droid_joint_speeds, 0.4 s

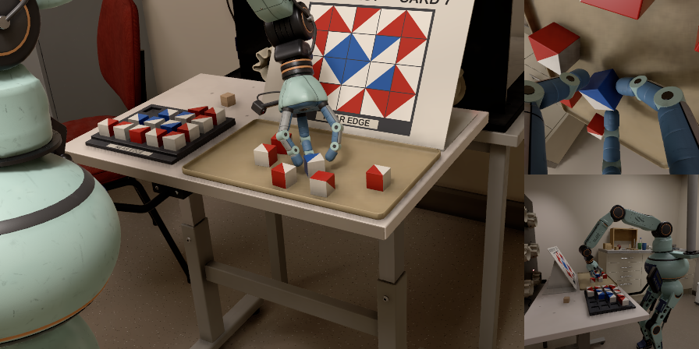R joints 8 61 77 -27 59 29, 461 -173 748, -39 -36 -85, 90 -35 -26, 37, tips 0 -34 147, 12 7 147, -28 16 146. Torso joints 281. Base. Camera -538 -780 1312, 72 52 -45, 55 -83 -9

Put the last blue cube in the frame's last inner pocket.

[-0.01, -0.19, 0.09, 0.03, 0.09, -0.04, 0.68, 0.000, 0.004, 0.000, 0.020, 0.012, 0.000, 0.002, -0.002, 0.003, 0.000, 0.000, 0.000, 0.000]
